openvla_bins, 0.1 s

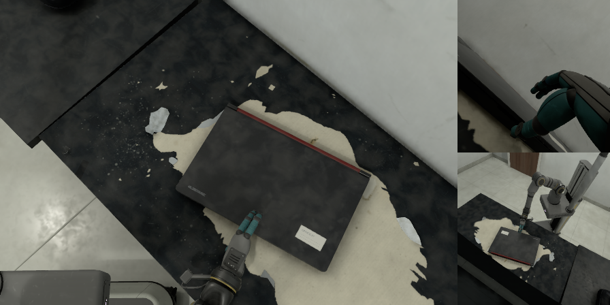R 44 165 987, 36 -36 86, 34 -81 -48, 60, tips 13 3 105, 18 76 106, 3 76 105. Camera 1030, 0 -35 -94

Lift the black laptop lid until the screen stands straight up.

130 125 129 128 128 128 192 128 128 128 128 128 128 128 128 128
